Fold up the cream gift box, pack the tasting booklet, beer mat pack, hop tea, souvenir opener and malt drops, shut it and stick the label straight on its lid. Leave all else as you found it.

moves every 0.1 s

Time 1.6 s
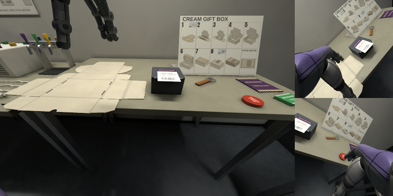C536 R569514276500600500536500593096t515488623i521606624m504606625r487607622e614505217 L475504306500600500464500407096t515512623i521394624m504394625r487393622e408502294 E521536

hold
E490507
E466522
E438540
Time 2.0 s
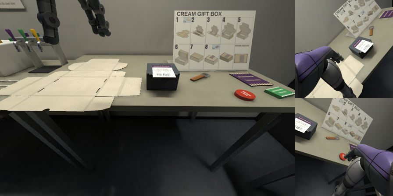C539 R565513281500600500529500596096t515488623i521606624m504606625r487607622e615504226 L469503304500600500471500404096t515512623i521394624m504394625r487393622e403501287 E517539

E422551
E428547
E453530
hold
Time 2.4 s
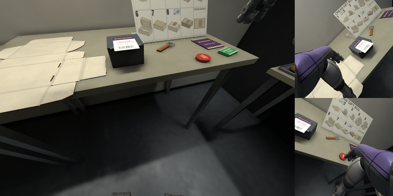C549 R548509299500600500501500600096t515488623i521606624m504606625r487607622e611500260 L449499294500600500499500400096t515512623i521394624m504394625r487393622e391497260 E501549

hold
hold
hold
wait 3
R500497500 L500497500
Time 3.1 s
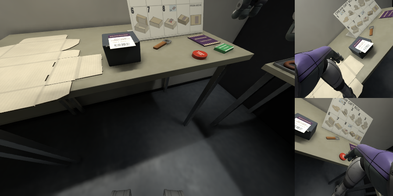C550 R547509300500600500500500600096t515488623i521606624m504606625r487607622e610500262 L448499293500600500500500400096t515512623i521394624m504394625r487393622e390497258 E500550

R500493499e498497504 L500493499e500493499
R500488499e497494505 L500488499e500488497
R500485499e498490502 L500485499e500486496
R500483499e497488502 L500482499e501484498
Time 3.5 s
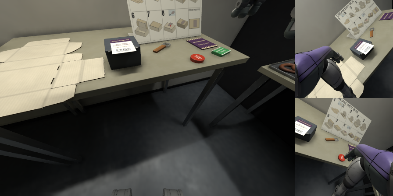C550 R547509302500600500500500600096t515488623i521606624m504606625r487607622e609503265 L448498295500600500500500400096t515512623i521394624m504394625r487393622e391498259 E500550

R500478499501500500500e496484502 L500479499501500500500e502481499
R500474500e496480501 L500475499e502478499
R500476500e497480499 L500476500e502478498
R500477500e497479499 L500476500e502478498
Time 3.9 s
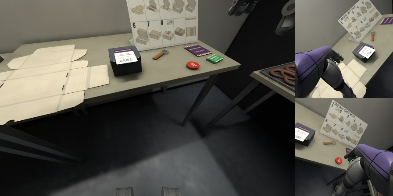C550 R547509305500600501500499600096t515488623i521606624m504606625r487607622e608506269 L448499298500600501500501400096t515512623i521394624m504394625r487393622e392500262 E500550

R500479500e498481498 L500479500e502480498
R500480500e498482498 L500480500e501481498
R500480500e498482499 L500480500e501481498
R499478500e498480498 L500478500e501479497
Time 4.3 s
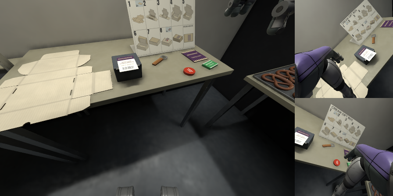C550 R547510308500600501500499600096t515488623i521606624m504606625r487607622e607508271 L448499301500600501500501400096t515512623i521394624m504394625r487393622e392501264 E500550

R500480500e498481498 L500480500e501480497
R500481500e498482499 L500480500e501481498
R500478501e498481499 L500478501e502480498
R500481501e498483499 L500482500e501482498
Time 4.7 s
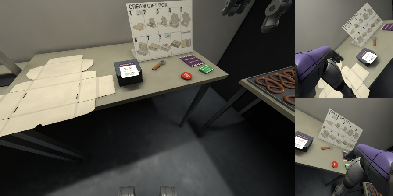C550 R547510311500600501500499600096t515488623i521606624m504606625r487607622e606508273 L448499304500600501500501400096t515512623i521394624m504394625r487393622e393501266 E500550

R500480500e498482499 L500481500e501481498
R500481500e498482499 L500481500e501481498
R500479500e498481499 L500479500e502480499
R500479500e498481500 L500479501e502480499
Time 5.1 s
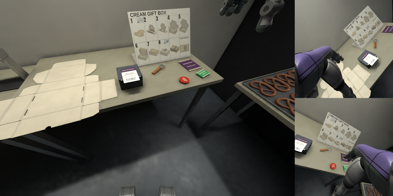C550 R547510313500600501500499600096t515488623i521606624m504606625r487607622e605510275 L448500306500600501500501400096t515512623i521394624m504394625r487393622e394502267 E500550

R500477500e497480500 L500477501e502478498
R500480500e498481499 L500479500e501479498
R500479500e498480499 L500478500e501479498
R500477501e498479499 L500478500e501479498
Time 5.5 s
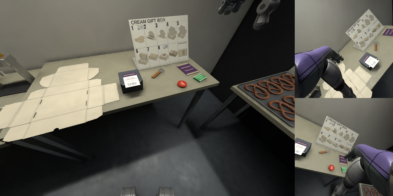C550 R547510315500600501500499600096t515488623i521606624m504606625r487607622e604511277 L448499308500600501500501400096t515512623i521394624m504394625r487393622e394502268 E500550

R500477500e498479499 L500478500e502479498
R500481500e499481498 L500480500e501481499
R500480500e499481498 L500480500e501480499
R500478500e499479498 L500479500e501479498
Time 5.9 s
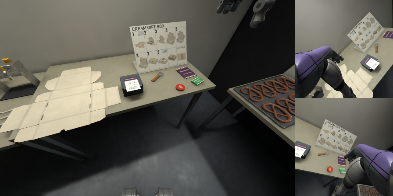C550 R547510317500600501500499600096t515488623i521606624m504606625r487607622e603511278 L448500310500600501500501400096t515512623i521394624m504394625r487393622e395503270 E500550

R500476500e498478498 L500476500e502477498
R500479500e498480498 L500478500e502479498
R500482500e499483498 L500482500e501482499
R500483500e499483497 L500483500e500483498
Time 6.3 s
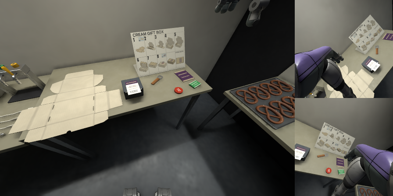C550 R547510320500600501500499600096t515488623i521606624m504606625r487607622e603512280 L448500313500600501500501400096t515512623i521394624m504394625r487393622e395503272 E500550

R500484501e500483496 L500484501e500483497
R500490501e500487497 L500489501e499487497
R500493501e500492498 L500493501e500490498
R500497501499500500500 L500498501499500500500e500497500
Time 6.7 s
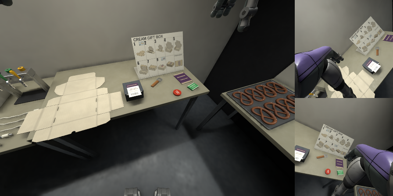C550 R547513322500600501500499600096t515488623i521606624m504606625r487607622e603513281 L448503316500600501500501400096t515512623i521394624m504394625r487393622e395504273 E500550

R500500500
hold
hold
hold
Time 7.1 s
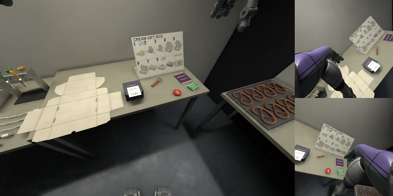C550 R547513322500600500500500600096t515488623i521606624m504606625r487607622e602513281 L448503316500600500500500400096t515512623i521394624m504394625r487393622e395504273 E500550

hold
B500501500
B500503500
B500506501
B500509501
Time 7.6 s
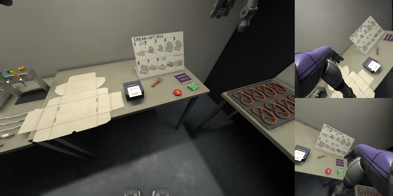C550 R547513322500600500500500600096t515488623i521606624m504606625r487607622e602513281 L448503316500600500500500400096t515512623i521394624m504394625r487393622e395504273 E500550

B500512501
B500515501
B501518501
R500500500 B501520502
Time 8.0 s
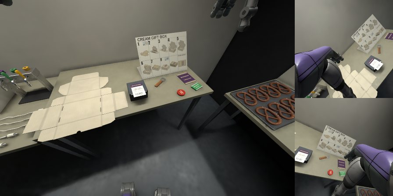C550 R547513322500600500500500600096t515488623i521606624m504606625r487607622e602513281 L448503315500600500500500400096t515512623i521394624m504394625r487393622e395504273 E500550

B500522502
B500525502
B500528502
B501529503
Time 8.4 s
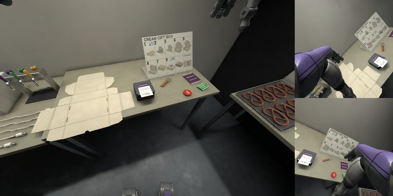C550 R547513322500600500500500600096t515488623i521606624m504606625r487607622e602513281 L448502315500600500500500400096t515512623i521394624m504394625r487393622e395504273 E500550

B501531503
B501532502
B500534502
B500536503
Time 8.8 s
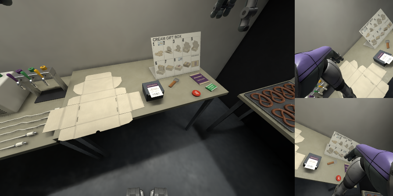C550 R547513322500600500500500600096t515488623i521606624m504606625r487607622e602513281 L448503315500600500500500400096t515512623i521394624m504394625r487393622e395504273 E500550

B500537504
B501537503
B501538503
B501539503
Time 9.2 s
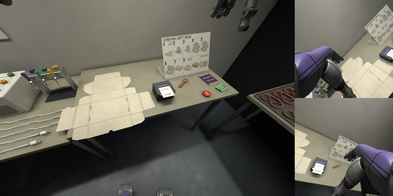C550 R547513322500600500500500600096t515488623i521606624m504606625r487607622e602513281 L448502315500600500500500400096t515512623i521394624m504394625r487393622e395504273 E500550

B500539503
B500540503
B501539504
B501539504
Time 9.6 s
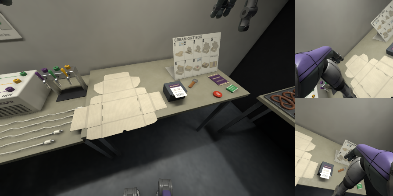C550 R547513322500600500500500600096t515488623i521606624m504606625r487607622e603513281 L448502315500600500500500400096t515512623i521394624m504394625r487393622e395504273 E500550

R500500501 B501539503
B500538503
B500536503
B501535503
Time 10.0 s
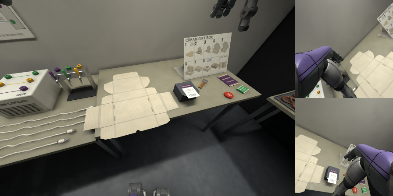C550 R547513322500600500500500600096t515488623i521606624m504606625r487607622e603513281 L448503316500600500500500400096t515512623i521394624m504394625r487393622e396504273 E500550

B501534503
B501532503
B500530502
B500528502
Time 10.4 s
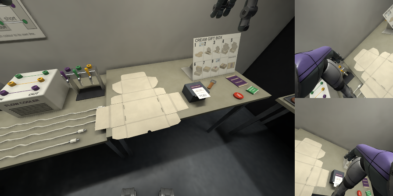C550 R547513322500600500500500600096t515488623i521606624m504606625r487607622e603513281 L448503315500600500500500400096t515512623i521394624m504394625r487393622e396504273 E500550

B500526502
B501524502
B501522502
B500519502
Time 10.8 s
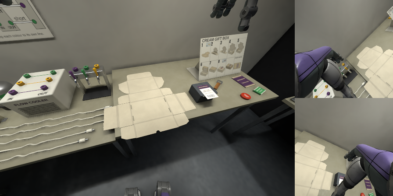C550 R547513322500600500500500600096t515488623i521606624m504606625r487607622e603513281 L448503315500600500500500400096t515512623i521394624m504394625r487393622e396504273 E500550

B500516501
B500514501
B500511501
B500508501
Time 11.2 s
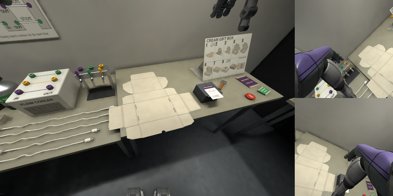C550 R547513322500600500500500600096t515488623i521606624m504606625r487607622e603513281 L448503315500600500500500400096t515512623i521394624m504394625r487393622e396504273 E500550

B500505500
hold
hold
hold
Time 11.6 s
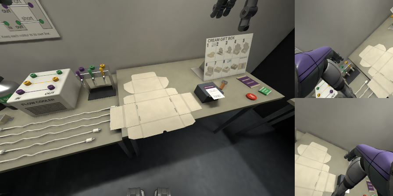C550 R547513322500600500500500600096t515488623i521606624m504606625r487607622e602513281 L448502315500600500500500400096t515512623i521394624m504394625r487393622e395504273 E500550

hold
hold
hold
Li499500500m500505500r500501500
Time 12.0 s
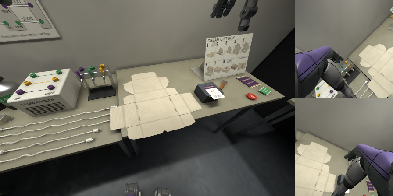C550 R547513322500600500500500600096t515488623i521606624m504606625r487607622e602513281 L448503315500600500500500400096t515512623i521394624m504394625r487393622e395504273 E500550

Li497500500m500529496r500518501
Li496500500m501553477r501548490
Li495500500m502551460r502562461
Lm502529457r502542450
